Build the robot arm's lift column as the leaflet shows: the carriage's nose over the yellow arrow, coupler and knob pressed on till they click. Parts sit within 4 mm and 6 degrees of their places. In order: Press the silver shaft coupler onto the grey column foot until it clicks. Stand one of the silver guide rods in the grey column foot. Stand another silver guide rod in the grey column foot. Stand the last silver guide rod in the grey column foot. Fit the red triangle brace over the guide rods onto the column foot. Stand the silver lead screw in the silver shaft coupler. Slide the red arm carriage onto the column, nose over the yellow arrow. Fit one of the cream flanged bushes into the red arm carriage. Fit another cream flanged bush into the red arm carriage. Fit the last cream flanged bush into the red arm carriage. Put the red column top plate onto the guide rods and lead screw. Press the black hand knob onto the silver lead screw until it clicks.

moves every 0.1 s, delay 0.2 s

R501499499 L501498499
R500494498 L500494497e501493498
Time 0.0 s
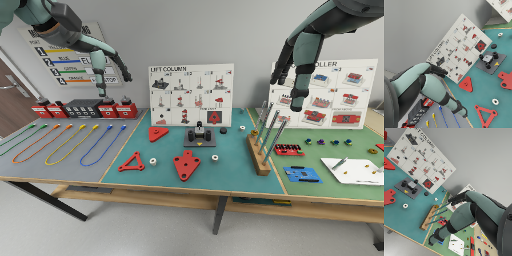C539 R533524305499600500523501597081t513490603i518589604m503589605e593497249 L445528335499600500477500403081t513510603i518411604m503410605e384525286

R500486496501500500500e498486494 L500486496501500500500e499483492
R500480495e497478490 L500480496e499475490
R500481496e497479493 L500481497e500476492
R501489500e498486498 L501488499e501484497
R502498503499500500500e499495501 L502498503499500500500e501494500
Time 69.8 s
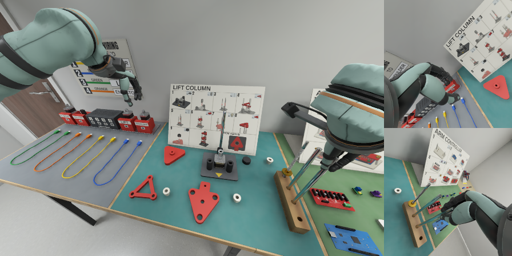C536 R567559297499600501597501524000t514536604i521550606m506546605e603504247 L444544354499600500484500401033t513483605i520438606m505438606e385526289

R493481505
R490490508
R488496510e490500516
R482498515
R475498521
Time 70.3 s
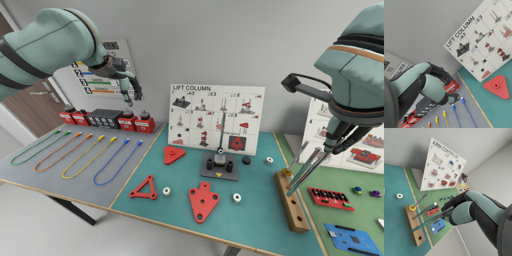C536 R563552301499600501597501524000t514538603i521552606m506546605e598501249 L445544354499600500484500401033t513483605i520438606m505438606e385526289

R471497524
R470495526
R468495528
R467497528
R470498526
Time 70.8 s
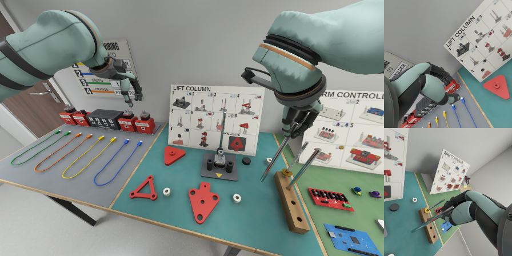C536 R547551315499600500597501524000t514538603i521552606m506546605e581499263 L445544354499600500484500401033t513483605i520438606m505438606e385526289

R474499524
R478499520
R482499515
R487500510
R492501507
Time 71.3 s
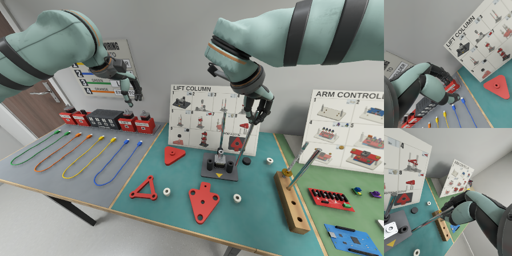C536 R533551328499600500597501524000t514538603i521552606m506546605e565501272 L445544354499600500484500401033t513483605i520438606m505438606e385526289

R495501504
R497501502
hold
hold
hold
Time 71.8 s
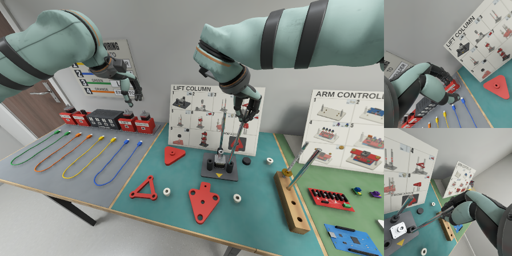C536 R530552331499600501597501524000t514538603i521552606m506546605e561503274 L445544354499600500484500401033t513483605i520438606m505438606e385526289

hold
hold
hold
hold
hold
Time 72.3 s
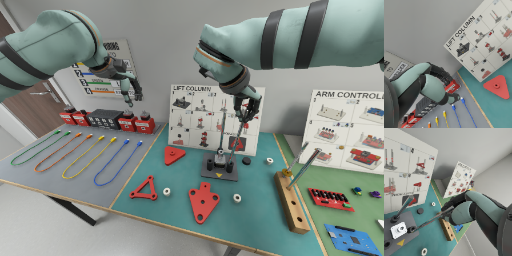C536 R530552331499600501597501524000t514538603i521552606m506546605e561503274 L445544354499600500484500401033t513483605i520438606m505438606e385526289

hold
R502498498
hold
R501498498
hold
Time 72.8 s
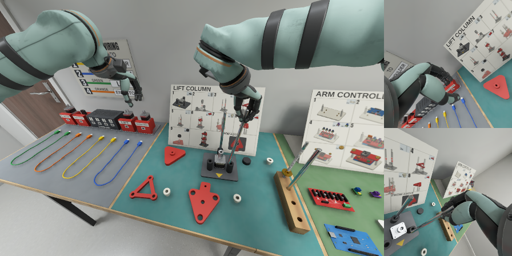C536 R530552331499600501597501524000t514538603i521552606m506546605e561503274 L445544354499600500484500401033t513483605i520438606m505438606e385526289

hold
hold
hold
hold
hold
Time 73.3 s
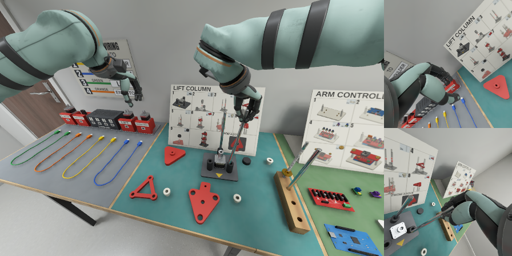C536 R530552331499600501597501524000t514538603i521552606m506546605e561503274 L445544354499600500484500401033t513483605i520438606m505438606e385526289

R502499499
R503500500
R503500500
R503500500
R504499499
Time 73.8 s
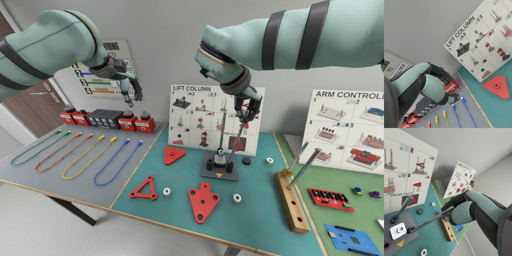C536 R530553332499600501597501524000t514538603i521552606m506546605e562503274 L445544354499600500484500401033t513483605i520438606m505438606e385526289

R503499499
R503500500
R502501500e502507504
R501502499
R501504498
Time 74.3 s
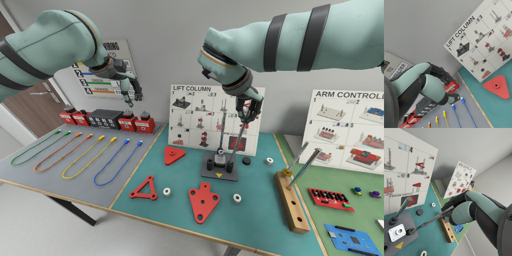C536 R532553332499600501597501524000t514538603i521552606m506546605e563504275 L445544354499600500484500401033t513483605i520438606m505438606e385526289

R500503498
R498501497
R496500496
R496500496
R496500497
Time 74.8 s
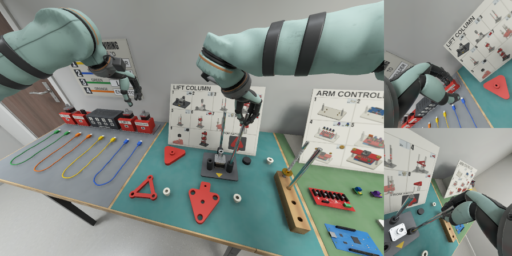C536 R530555331499600501597501524000t514538603i521552606m506546605e563505275 L445544353499600500484500401033t513483605i520438606m505438606e385526289

R496500497
R496500496
R496500496
R496500496
R496500496
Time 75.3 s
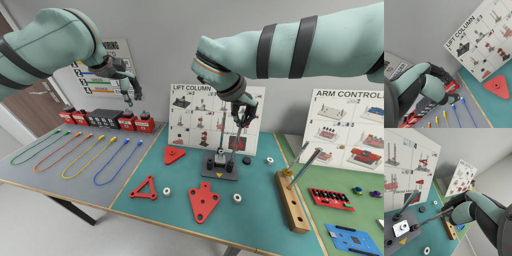C536 R528556330499600501597500524000t514538603i521552606m506546605e561506276 L445544353499600500484500401033t513483605i520438606m505438606e385526289

R497500496
R499502497
R500503498
R501503499
R501504499
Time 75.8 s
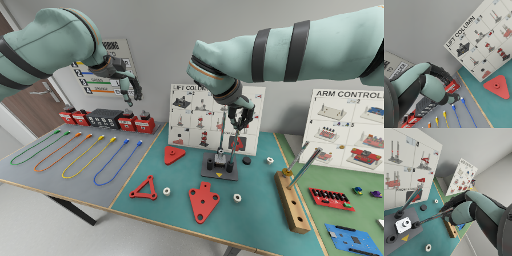C536 R526558329499600501597500524000t514538603i521552606m506546605e561506276 L445544353499600500484500401033t513483605i520438606m505438606e385526289

R501504498
R501503498
R501503498
R501504499
R501504499
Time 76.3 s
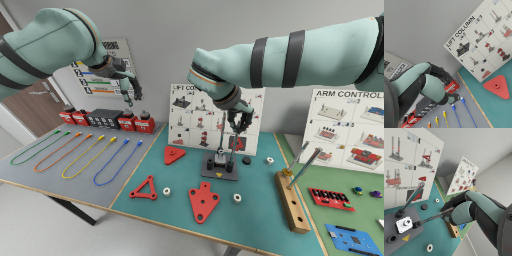C536 R526561329499600501597500524000t514538603i521552606m506546605e561508277 L445544353499600500484500401033t513483605i520438606m505438606e385526289

R501502498
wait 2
Rt501508496i498493498
Rt500504499i499497500m500499500
Rt500499500i500501500m500501500
hold
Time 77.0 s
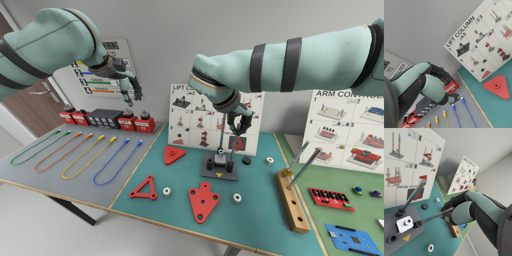C536 R526563329499600501597500524001t514537603i521554607m506547605e561509278 L445544353499600500484500401033t513483605i520438606m505438606e385526289

Rt500499500i500502500m500502500
Rt500498500i500502500m500503500
Rt500496500i500503499m500505500
Rt499488501i499508499m500512500
Rt499487501i499506499m500510500
Rt499489501i499502500
Ri499498499m500501500
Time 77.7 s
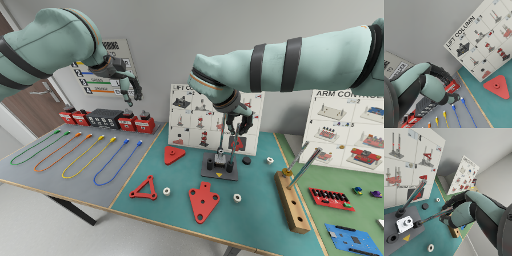C536 R526563329499600501597501524020t513527604i521561606m506557605e561509278 L445544353499600500484500401033t513483605i520438606m505438606e385526289

Ri499497500
hold
Rt500499500
hold
hold
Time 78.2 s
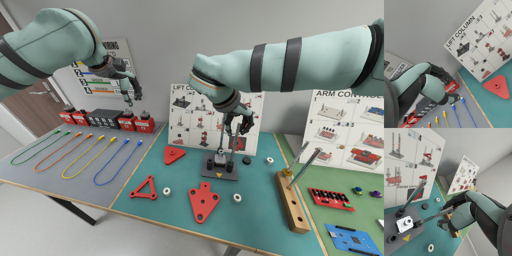C536 R526563329499600501597501524025t513521604i520559606m506558605e561509278 L445544353499600500484500401033t513483605i520438606m505438606e385526289

R501490499
R502479498
R505468496500499500500
R511463493500496500500
R526474485500491500500
R540488478500487500500e549494480
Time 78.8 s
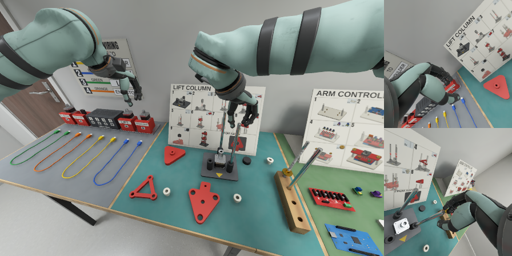C536 R529551328499600501596501527025t513520604i520559606m506558605e562502273 L445544353499600500484500401033t513483605i520438606m505438606e385526289

R547494475500486500500e556501477
R548496475500485500500
R546497476499485500500
R544497477499485500500
R542497478500485500500
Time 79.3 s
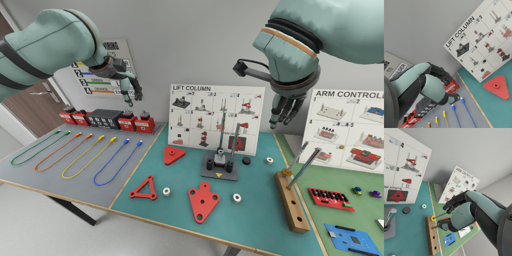C536 R552547316498600501585501552025t513520604i520559606m506558605e591501257 L445544354499600500484500401033t513483605i520438606m505438606e384526289

R539499480500487500500
R529506485499491499500
R517513491499495499500
R508513496
R502508499
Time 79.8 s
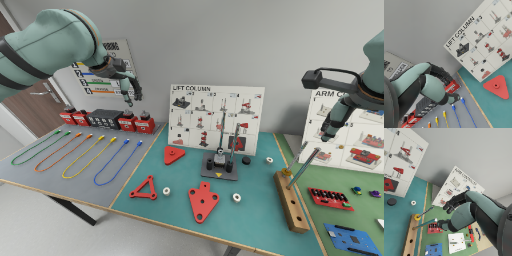C536 R570550308499600501572501569025t513520604i520559606m506558605e608508241 L445544354499600500484500401033t513483605i520438606m505438606e384526289

R499503499500500500500
R499500498
hold
hold
hold
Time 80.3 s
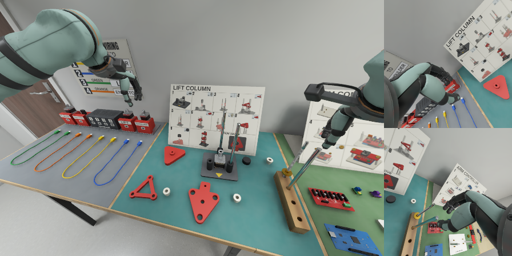C536 R570553307499600501572501569025t513520604i520559606m506558605e609509241 L445544354499600500484500401033t513483605i520438606m505438606e385526289

hold
hold
hold
R499499499
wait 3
R500505499
R500512499
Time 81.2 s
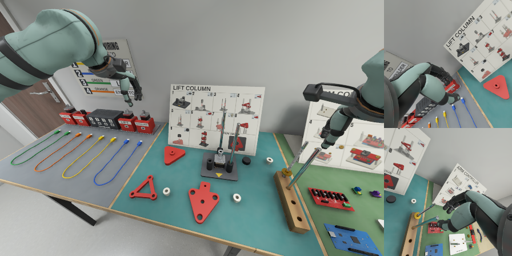C536 R570553308499600500572501569025t513520604i520559606m506558605e609509241 L445544354499600500484500401033t513483605i520438606m505438606e385526289

R500518499
R499522499
R499521499
R500516500
R500511499
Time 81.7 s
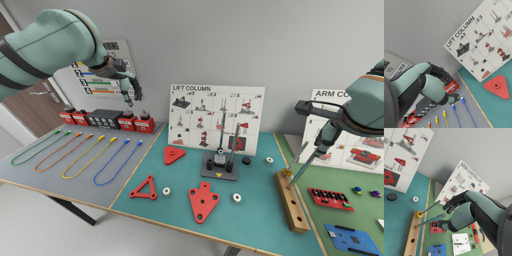C536 R570562308499600500572500569025t513520604i520559606m506558605e610512243 L445544354499600500484500401033t513483605i520438606m505438606e385526289

R500507499
R500502499
hold
hold
Rt500505500i500494500m500496501
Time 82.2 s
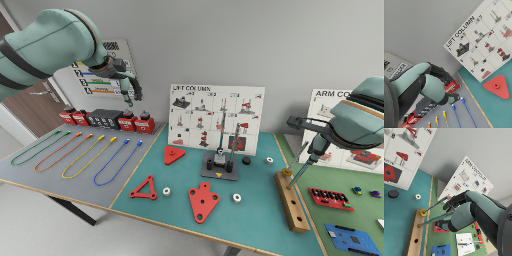C536 R570567308499600500572501569025t513520604i520559606m506558605e611514245 L445544354499600500484500401033t513483605i520438606m505438606e385526289

hold
Rt500505500i500494500m500495500
Rt500504500i500494500m500494500
Rt500504500i500494500m500494500
Rt500504500i500494500m500494500
Rt500505500i500494500m500494500
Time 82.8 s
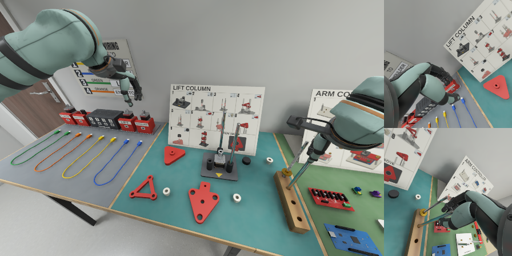C536 R570567308499600500572501569010t513527605i520549606m506551606e611514245 L445544354499600500484500401033t513483605i520438606m505438606e385526289

Rt500505500i500494500m500494500
Rt500501499i500498499m500498499
Rt500506498i499496498m499497498
Rt501512495i499496497m499495496
Rt501514495i499498498
